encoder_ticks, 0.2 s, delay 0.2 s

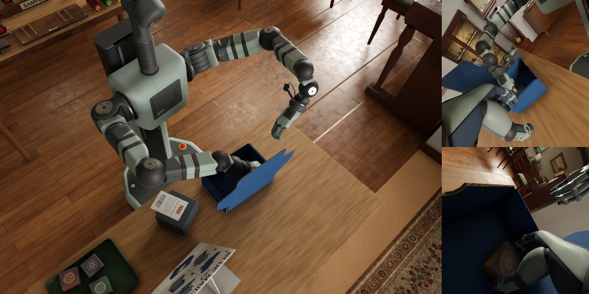R joints 97 14 79 84 42 -6 -101, 527 75 807, 17 -1 -99, 14 99 2, 57, tips 12 -1 105, 18 68 105, 3 68 105, -10 68 102. L joints 116 53 72 81 68 -50 -138, 494 247 919, 0 -9 -100, -2 100 -9, 44, tips 13 -10 104, 18 -68 105, 4 -67 105, -11 -68 102. Torso joints 606. Base. Camera 873 -478 2017, -37 39 -84, 71 70 1
3152,2207,2942,3002,2522,1982,902,57,12,-1,105,18,68,105,3,68,105,-10,68,102,3371,2648,2872,2970,2826,1478,481,44,13,-10,104,18,-68,105,4,-67,105,-11,-68,102,606,0,0,2048

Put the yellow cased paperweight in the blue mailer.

3152,2207,2942,3001,2522,1982,902,78,12,-9,104,18,82,105,3,82,105,-10,82,102,3371,2648,2872,2969,2826,1478,481,44,13,-10,104,18,-68,105,4,-67,105,-11,-69,102,606,0,0,2048
